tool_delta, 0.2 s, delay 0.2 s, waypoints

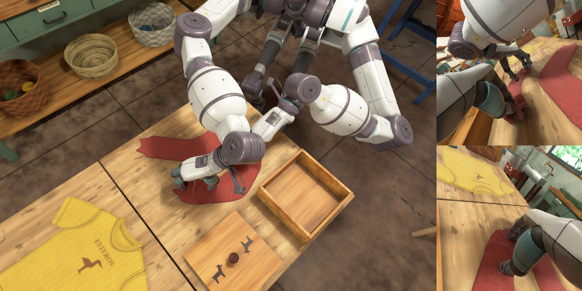R -38 833 334, -3 100 0, -100 -3 8, 67, tips 21 14 153, 30 101 155, 6 102 155. L 137 800 436, -22 94 -26, 60 34 72, 0, tips 20 -45 154, 28 -62 155, 7 -61 154. Camera 855, 3 87 50, 100 -4 0

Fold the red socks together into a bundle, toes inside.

R500500505500500500501t500501500i500500500m499499500 L500500501498500501500t504469488i501520491m500508496
